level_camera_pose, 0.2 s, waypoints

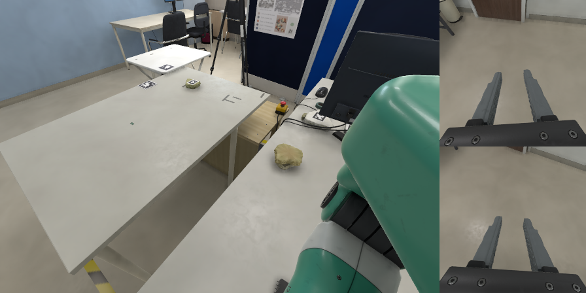R -209 368 -440, -22 67 -71, -96 0 29, 37. L -242 369 -818, -25 65 -72, -94 0 33, 37. Base. Head -86 45. Camera 560, 0 71 71, 100 0 0
R448592140478567429404500529037 L440592045475565428406500533037 B500500500 E500500

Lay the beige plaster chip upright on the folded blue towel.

R447592139478567429405500530037 L439592045474564428406500533037 B484439473 E501500
